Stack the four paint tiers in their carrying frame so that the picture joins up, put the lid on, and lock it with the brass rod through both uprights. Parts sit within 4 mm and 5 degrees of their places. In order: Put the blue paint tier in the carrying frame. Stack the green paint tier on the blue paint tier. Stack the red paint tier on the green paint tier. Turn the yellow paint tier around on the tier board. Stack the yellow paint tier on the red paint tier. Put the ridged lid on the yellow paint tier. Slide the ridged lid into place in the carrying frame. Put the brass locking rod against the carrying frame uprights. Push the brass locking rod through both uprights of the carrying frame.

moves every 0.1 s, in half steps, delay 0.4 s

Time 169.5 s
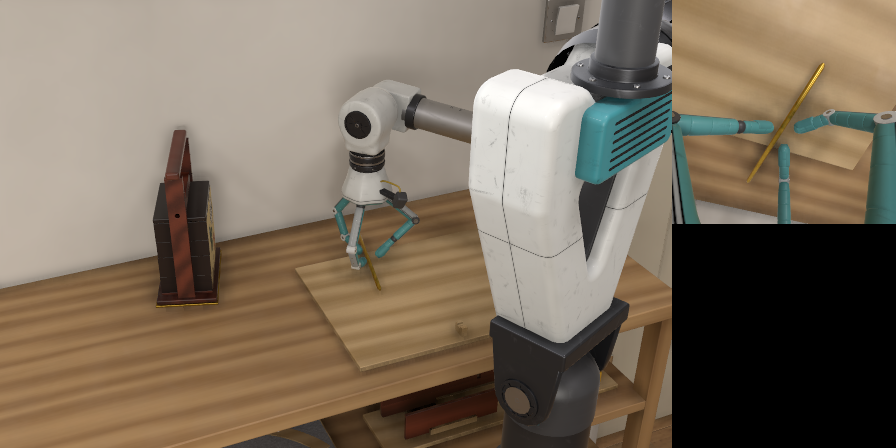C530 R503717594500600500402500481029t500479667i518511667m482510667e587647561

R501504497
R501504497
R499504498
R501504497
R499504498
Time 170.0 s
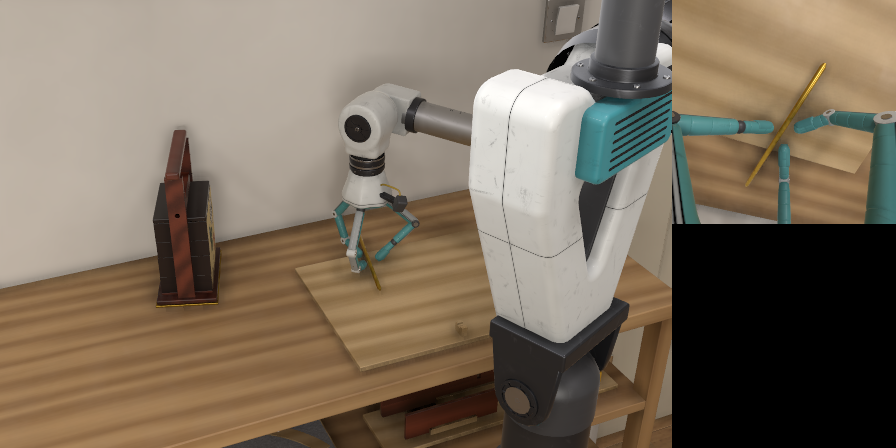C530 R503719594500600500402500481029t500479667i518511667m482510667e587648561

R499506498
R499498498t500500501
hold
hold
Rt500500501
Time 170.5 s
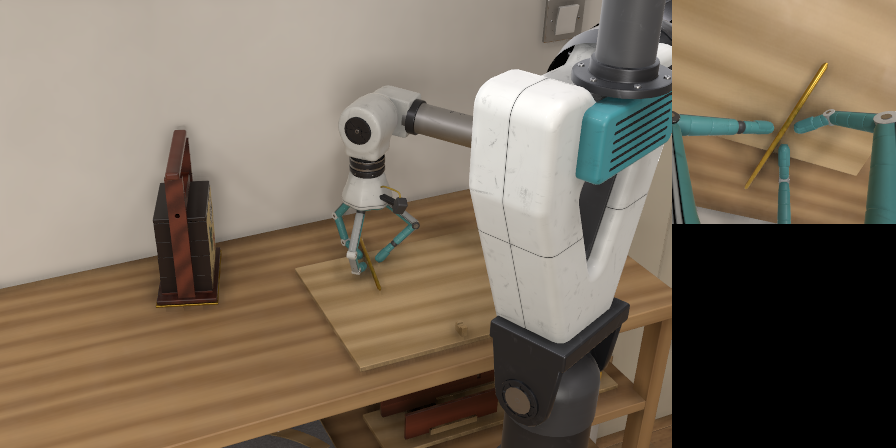C530 R504720594500600500402500481028t500479667i518511667m482510667e586648561

hold
R501498497t500500501
Rt500503500i498498500m503498500
Rt500505500i496497500m504498500
Rt500505500m504498500
Rt500505500i496498500m504498500
Rt500505500i496498500m504497500
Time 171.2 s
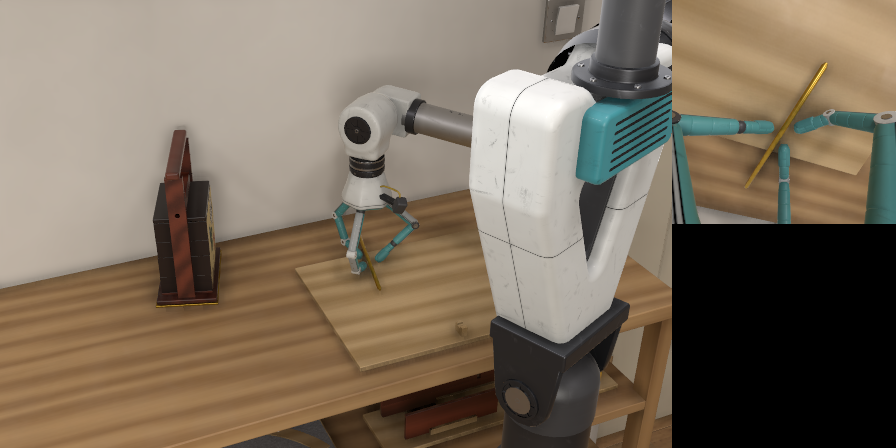C530 R503719594500600500402500481028t500479667i518511667m482510667e586648561

Rt500504500i496498500m504497500
Rt500504500i496498500m504498500
Rt500504500i496498500m504498500
Rt500499500i496497500m504498500
Ri496497500m504497500
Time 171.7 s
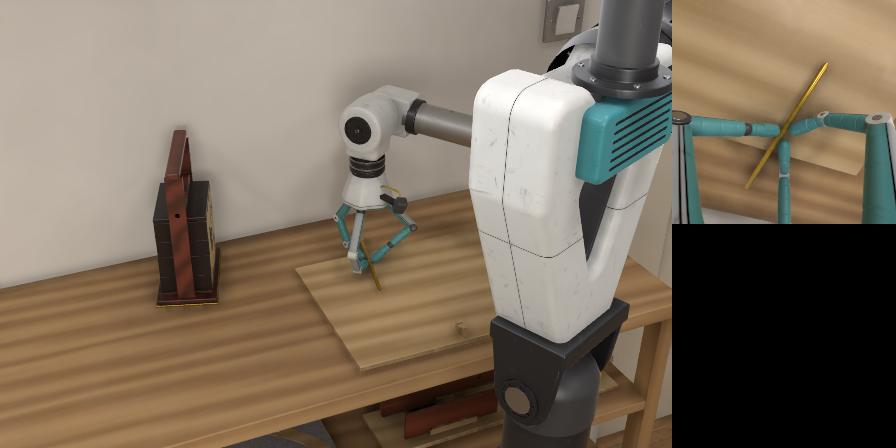C530 R504719594500600500402500481012t500488667i511507667m489506667e587648561

R498500497i496497500m504497500
Ri496497500m504497500
R501500497t500502500i499499499m501499499
Rt500505498i496497497m504497497
hold
